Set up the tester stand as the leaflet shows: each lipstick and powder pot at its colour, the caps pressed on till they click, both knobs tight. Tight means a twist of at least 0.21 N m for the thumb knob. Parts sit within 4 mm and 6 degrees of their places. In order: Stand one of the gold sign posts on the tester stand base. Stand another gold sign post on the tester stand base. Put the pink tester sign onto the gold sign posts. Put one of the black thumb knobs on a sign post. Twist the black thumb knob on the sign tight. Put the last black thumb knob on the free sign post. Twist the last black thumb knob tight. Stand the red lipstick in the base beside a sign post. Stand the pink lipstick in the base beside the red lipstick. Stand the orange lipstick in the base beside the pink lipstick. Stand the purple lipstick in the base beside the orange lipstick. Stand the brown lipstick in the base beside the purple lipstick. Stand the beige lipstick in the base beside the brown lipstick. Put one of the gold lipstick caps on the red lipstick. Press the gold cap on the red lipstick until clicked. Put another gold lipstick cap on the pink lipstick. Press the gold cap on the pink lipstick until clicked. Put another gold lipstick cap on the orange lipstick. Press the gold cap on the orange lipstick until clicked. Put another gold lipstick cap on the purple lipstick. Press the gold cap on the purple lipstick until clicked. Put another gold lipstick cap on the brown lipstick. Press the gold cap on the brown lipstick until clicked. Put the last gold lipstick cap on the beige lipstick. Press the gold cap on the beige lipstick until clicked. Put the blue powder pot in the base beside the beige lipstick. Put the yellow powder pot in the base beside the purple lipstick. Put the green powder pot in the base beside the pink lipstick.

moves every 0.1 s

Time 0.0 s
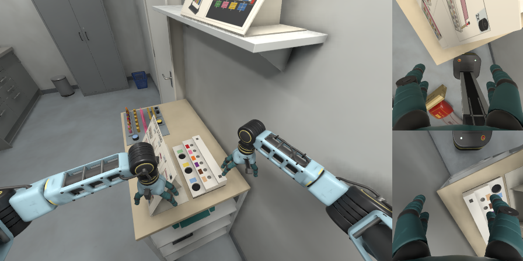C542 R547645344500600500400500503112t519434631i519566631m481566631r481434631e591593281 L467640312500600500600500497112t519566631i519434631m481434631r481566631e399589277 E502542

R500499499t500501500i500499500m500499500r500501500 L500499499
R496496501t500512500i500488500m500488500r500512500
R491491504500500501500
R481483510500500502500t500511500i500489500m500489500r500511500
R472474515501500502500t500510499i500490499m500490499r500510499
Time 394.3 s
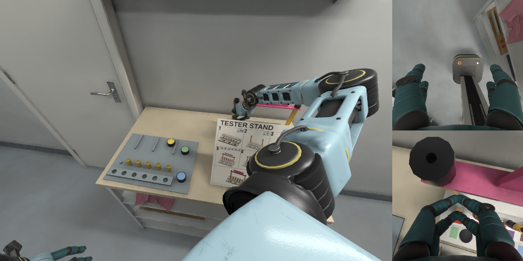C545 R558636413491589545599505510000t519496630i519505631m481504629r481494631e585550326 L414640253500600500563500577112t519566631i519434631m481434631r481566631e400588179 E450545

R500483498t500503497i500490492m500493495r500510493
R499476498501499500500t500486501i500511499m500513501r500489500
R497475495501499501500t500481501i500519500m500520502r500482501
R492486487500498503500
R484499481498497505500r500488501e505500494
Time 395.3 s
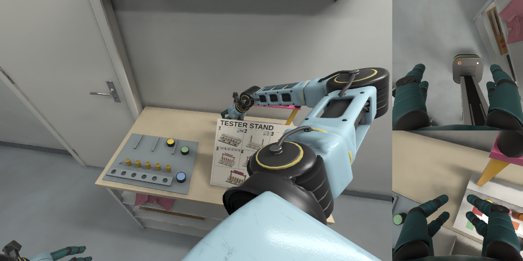C545 R541636403479589539596513523032t519476631i519524631m481524631r481476631e586548323 L414639253500600500563500577112t519566631i519434631m481434631r481566631e400588178 E450545

R431507497499477498500
R429503497500477498500
R428501495501477498500
R429499491501478499500
R429498486502478499500
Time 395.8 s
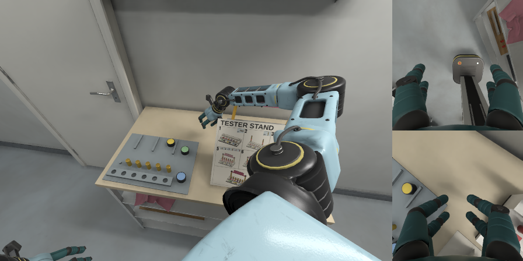C545 R512638401470591530584510553032t519476631i519524631m481524631r481476631e576557332 L414639253500600500563500577112t519566631i519434631m481434631r481566631e400588177 E450545

R430498482502478500500
R431500479502478501500
R433502475502478502500
R435504472502477502500
R436506469503477503500e469514512
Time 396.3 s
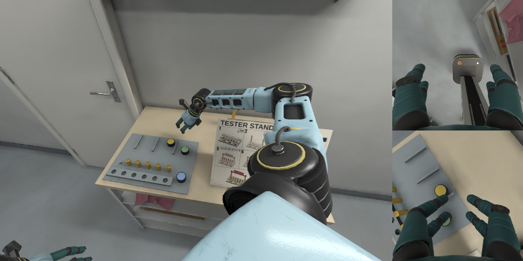C545 R484639393461590521564509577032t519476631i519524631m481524631r481476631e565565339 L414639253500600500563500577112t519566631i519434631m481434631r481566631e400588177 E450545

R437507467503477503500
R438507465504477504500
R438507463504477504500
R439507462504477503500
R439506461504477503500
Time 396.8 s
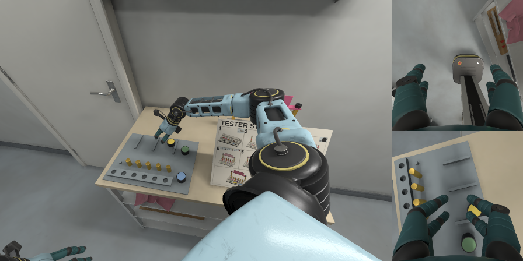C545 R458642379452587511535507594032t519476631i519524631m481524631r481476631e551571343 L414639253500600500563500577112t519566631i519434631m481434631r481566631e400588177 E450545

R440505460504477503500
R441505460504477503500
R443504461504478502500
R446504462504480502500
R455502468504483501500
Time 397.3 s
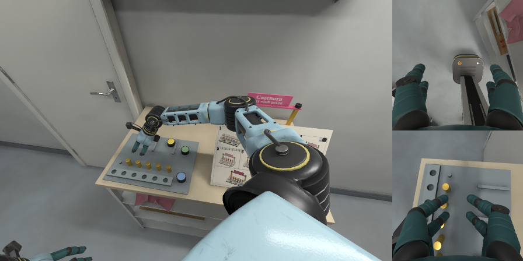C545 R436644364448586501506503600032t519476631i519524631m481524631r481476631e534578343 L414639253500600500563500577112t519566631i519434631m481434631r481566631e400588177 E450545

R466501475503487501500
R480500485
R490500491501496501500
hold
hold
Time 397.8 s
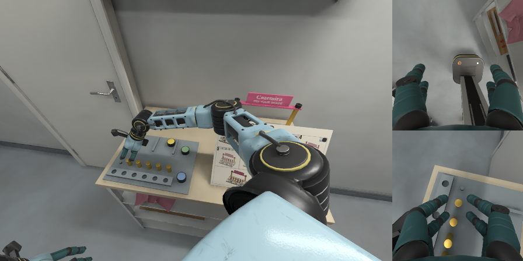C545 R424645356447585496491499600032t519476631i519524631m481524631r481476631e526579341 L414639253500600500563500577112t519566631i519434631m481434631r481566631e401588177 E450545

hold
hold
hold
R501500500
R502500500
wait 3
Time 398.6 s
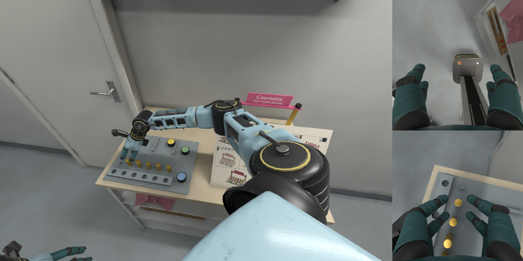C545 R424645356447585496491499600032t519476631i519524631m481524631r481476631e526579341 L414639253500600500563500577112t519566631i519434631m481434631r481566631e401588177 E450545

R494509499
R487518499
R484524498499500500500
R485522498
R489517498500501500500
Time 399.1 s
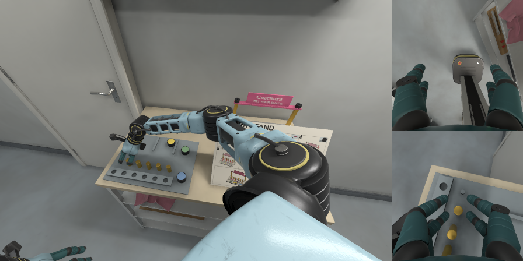C545 R419653356448585495491501600032t519476631i519524631m481524631r481476631e520583339 L414639253500600500563500577112t519566631i519434631m481434631r481566631e401588177 E450545

R493512498
R496507498
R498503499
hold
hold
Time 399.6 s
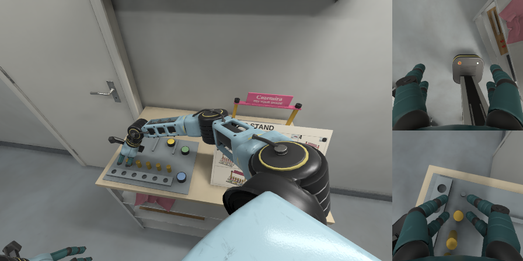C545 R417656356447585495491500600032t519476631i519524631m481524631r481476631e516584337 L414639253500600500563500577112t519566631i519434631m481434631r481566631e401588177 E450545

hold
R501500500t500506500i500494500m500494500r500506500
R500501500t500503500i500498500m500498500r500502500
Rt500505498i500493498m500492498r500507498
R500501499t500505500i500495500m500495500r500505500
Rm500495500
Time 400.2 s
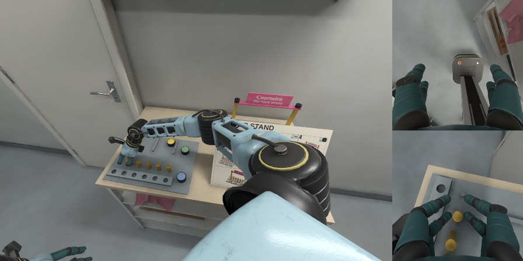C545 R417656356447585495492500600021t519482630i519519630m481518630r481482630e516585337 L414639253500600500563500577112t519566631i519434631m481434631r481566631e401588177 E450545

Ri500497501m500497501r500503501
Rt500504500i500496500m500496500r500504500
Rt500501500i500499500m500499500r500501500
Rt500503499i500495499m500494498r500506498
Rt500503498i500495498m500493497r500507497
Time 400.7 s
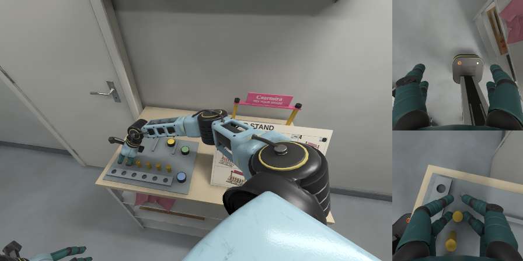C545 R417656356447585495492500600013t519486631i519515631m481516631r481484631e516585337 L414639253500600500563500577112t519566631i519434631m481434631r481566631e401588178 E450545

Rt500504498i500494498m500492497r500508497
Rt500503499
hold
hold
R501490499m500493498
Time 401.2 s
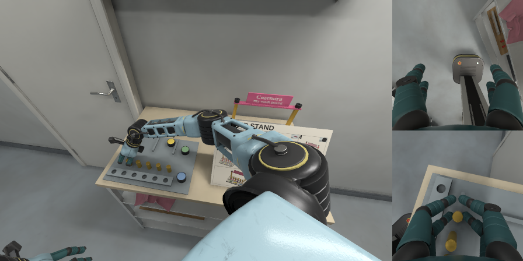C545 R417656356447585495492500600003t519490629i519509629m481515631r481484631e516585337 L414639253500600500563500577112t519566631i519434631m481434631r481566631e401588177 E450545

R501480499
R503470500
R506464501500501501500
R516460506499504501500
R528457512497508502500
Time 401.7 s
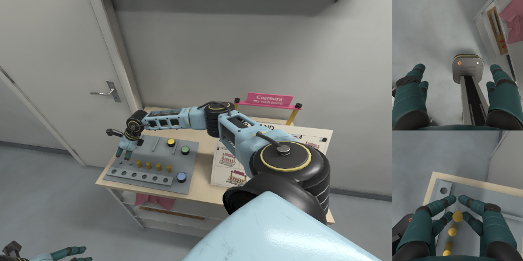C545 R420644357447584497494500600003t519490629i519509629m481516631r481484631e521580340 L414639253500600500563500577112t519566631i519434631m481434631r481566631e401588177 E450545

R541457518496512503500
R551457522495514504500
R557460524494516504500
R559463526494516504500
R561468528494517503500
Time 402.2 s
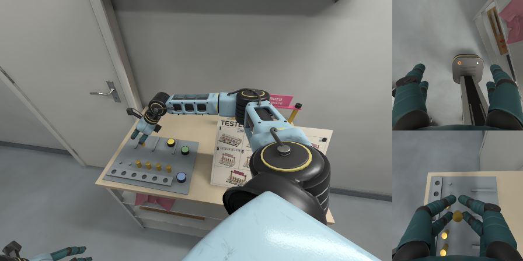C545 R440627367442581503515507599003t519490629i519509629m481516631r481484631e543572344 L414639253500600500563500577112t519566631i519434631m481434631r481566631e400588177 E450545

R561472529494518502500
R563477531494519502500
R564482532494519501500
R565488533495519500500
R565491535495520499500
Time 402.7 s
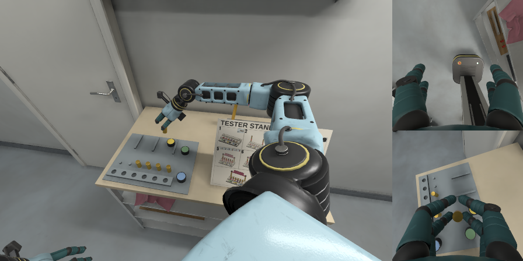C545 R466619380442581512540515590003t519490629i519509629m481515631r481484631e564563340 L414639253500600500563500577112t519566631i519434631m481434631r481566631e400588177 E450545

R565495535495520499500
R565499535495520498500
R565501532496520498500
R567503529497520497500
R568504524498519496500
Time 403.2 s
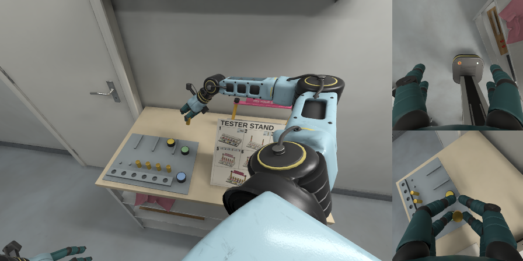C545 R493619395449583523564519574003t519490629i519509629m481515631r481484631e576556333 L414639253500600500563500577112t519566631i519434631m481434631r481566631e400588177 E450545

R570505520498519496500e522488483
R571505515499519495500
R571506510501519495500
R572507505502518493500
R572508500502518493500
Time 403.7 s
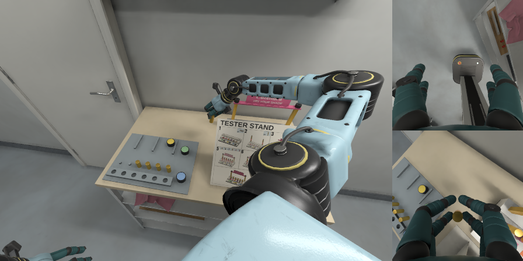C545 R519622401461586534581515556003t519490629i519509629m481515631r481484631e585550324 L414639253500600500563500577112t519566631i519434631m481434631r481566631e400588177 E450545

R572508498503517492500
R572509496503518492500
R572510498504518492500e512486480
R571510503504519493500
R568512510504520495500
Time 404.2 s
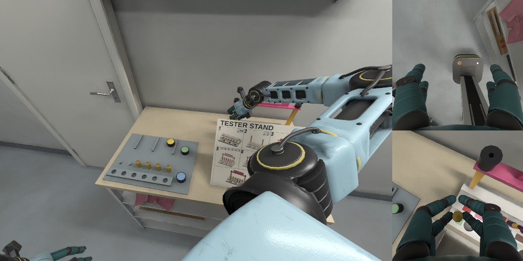C545 R552627402482587546595503532003t519490629i519509629m481515631r481484631e591543315 L414639253500600500563500577112t519566631i519434631m481434631r481566631e400588178 E450545

R563512517504520496500
R549511520504517498500
R534508520503513499500
R519505514502509500500
R509502507
